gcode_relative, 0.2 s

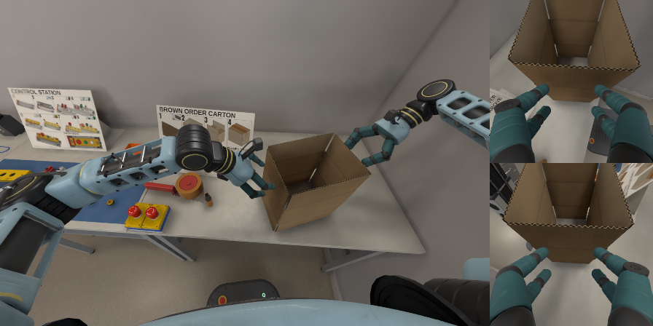R 455 -413 1102, -13 66 -74, 98 19 -1, 63, tips 19 -40 131, 19 39 131, -19 39 131, -19 -40 131. L 389 -83 1103, 13 -66 -74, -98 -19 0, 63, tips 19 40 131, 19 -39 131, -19 -40 131, -19 40 131. Base. Head -6 50. Camera 130 -10 1486, 64 -7 -77, -10 -99 0

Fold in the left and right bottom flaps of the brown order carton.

T1 G91 G1 X-10.4 Y18.7 Z-0.1 A0.0 B-0.2 C-0.7 S63.3
T2 G91 G1 X1.1 Y-11.5 Z-0.3 A0.1 B0.3 C-0.7 S62.9
